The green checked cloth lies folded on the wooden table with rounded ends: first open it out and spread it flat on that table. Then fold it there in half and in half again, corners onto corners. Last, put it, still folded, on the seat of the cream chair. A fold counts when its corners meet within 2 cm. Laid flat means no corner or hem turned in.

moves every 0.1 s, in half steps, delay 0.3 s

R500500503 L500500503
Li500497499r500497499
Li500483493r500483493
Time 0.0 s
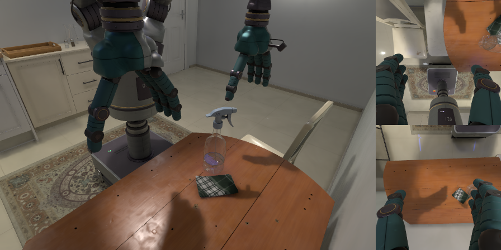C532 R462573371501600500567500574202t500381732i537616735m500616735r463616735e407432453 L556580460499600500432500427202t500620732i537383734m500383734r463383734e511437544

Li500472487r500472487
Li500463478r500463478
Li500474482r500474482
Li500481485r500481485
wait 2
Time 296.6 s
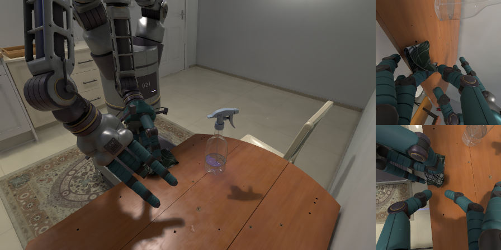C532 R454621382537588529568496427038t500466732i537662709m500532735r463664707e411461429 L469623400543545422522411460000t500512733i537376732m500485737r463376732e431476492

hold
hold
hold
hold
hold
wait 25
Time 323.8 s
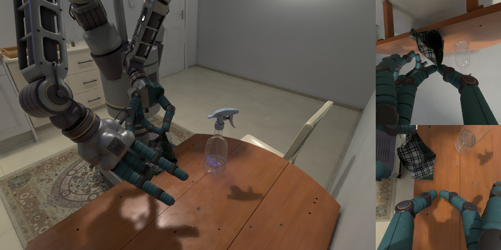C532 R461621374547585523574476437005t500482732i537660710m500515735r463661710e404464426 L473606420544541420589492545000t500512733i537376733m500485737r463376732e483472498

hold
hold
hold
hold
hold
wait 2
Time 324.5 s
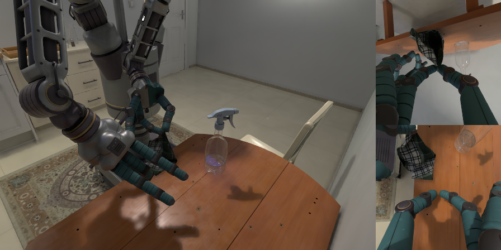C532 R461621374547585523574476437005t500482732i537660710m500515735r463661710e404464426 L473606420544541420589492545000t500512733i537376733m500485737r463376732e483472498

L493504493507506487500
L488510481513514473500
L481512471520520461500
L482516470525522454500t500490496m500518493
L481516469528524451500t500489495m500519492
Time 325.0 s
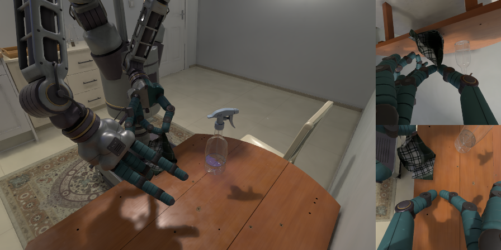C532 R461621374547585523574476437005t500482732i537660710m500515735r463661710e404464426 L472607418544541420590482540000t500512733i537376733m500485737r463376733e479472497

L481522471529526449500t500488495m500521491
L481524474529528447500t500486494m500523490
L482528476532528444500t500485493m500525489
L483530477532528444500
L485532479530528445500
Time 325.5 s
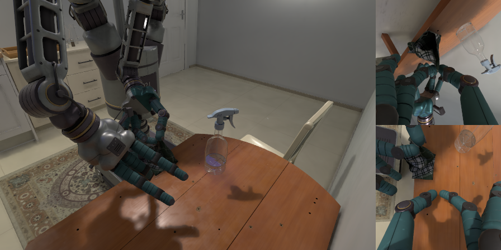C532 R461621374547585523574476437005t500482732i537660710m500515735r463661710e404464426 L467612409544540420575434508000t500512733i537376733m500485737r463376733e459472493

L486532483529528447500
L486534486530526448500
L489530489526524455500
L490524490520520464500
L496516499513510479500
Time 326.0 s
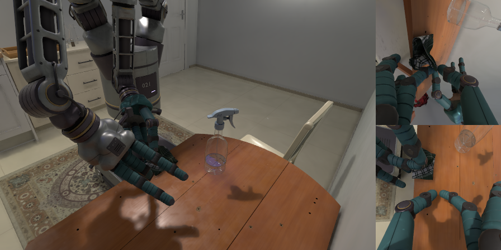C532 R461621374547585523574476437005t500482732i537660710m500515735r463661710e404464426 L464620403544540420534410473000t500512733i537376733m500485737r463376733e437477491

hold
hold
Lt500487495m500522491
Lt500491496i500501500m500517493r500501500
Lt500492497m500515494
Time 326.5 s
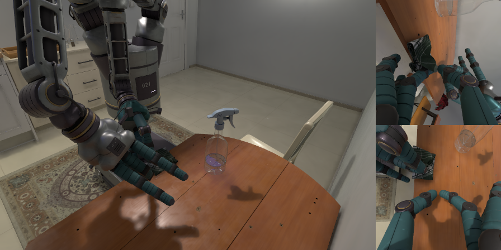C532 R461621374547585523574476437005t500482732i537660710m500515735r463661710e404464426 L463623402544541420520409464000t500512733i537376733m500485737r463376733e429480491

hold
Li500499500
Lr500499500
hold
hold
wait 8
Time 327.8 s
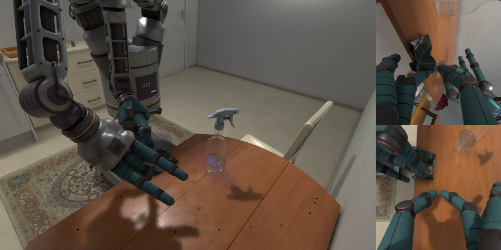C532 R461621374547585523574476437005t500482732i537660710m500515735r463661710e404464426 L463623402544541420520409464000t500512733i537376733m500485737r463376733e430479491

hold
hold
hold
hold
hold
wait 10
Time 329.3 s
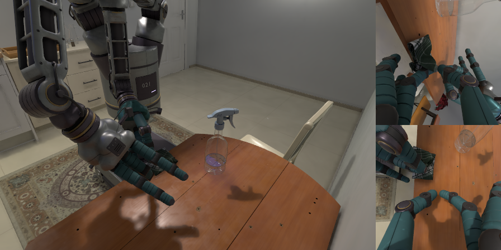C532 R461621374547585523574476437005t500482732i537660710m500515735r463661710e404464426 L463623402544541420520409464000t500512733i537376733m500485737r463376733e430479491

hold
hold
hold
hold
hold
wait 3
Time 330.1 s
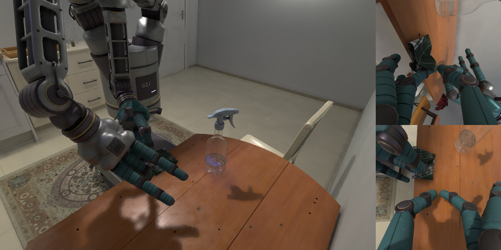C532 R461621374547585523574476437005t500482732i537660710m500515735r463661710e404464426 L463623402544541420520409464000t500512733i537376733m500485737r463376733e430479491

hold
hold
hold
hold
hold
hold
